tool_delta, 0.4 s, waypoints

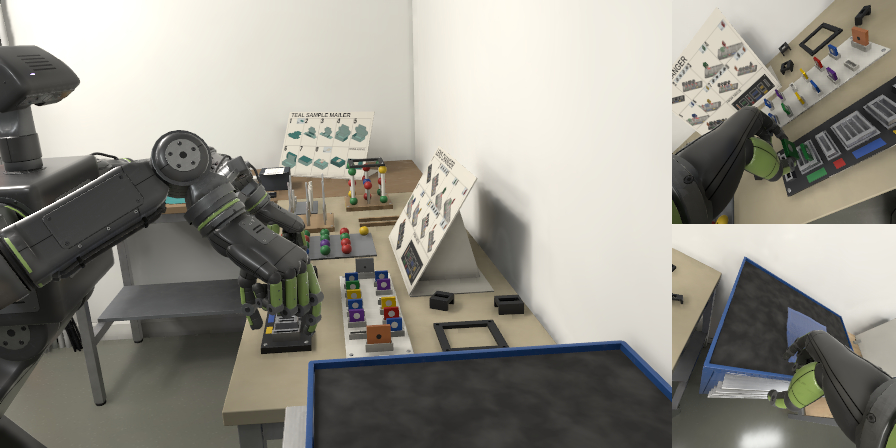R -83 319 654, 0 100 1, 94 0 -33, 36, tips 15 12 124, 15 81 125, 7 44 74, -10 40 66, -21 39 60. L -131 461 1248, 0 100 0, -100 0 -2, 14, tips 15 -27 124, 16 -66 125, 6 -45 63, -10 -42 56, -22 -42 51. Base. Camera 558, -2 29 96, 100 6 0

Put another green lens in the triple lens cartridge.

R499500499499500500501t499499500i500500500m500500499r500499500l500500500 L500502502500500500486t501483495i501516495m500501501r500500500l501501501 B500500499
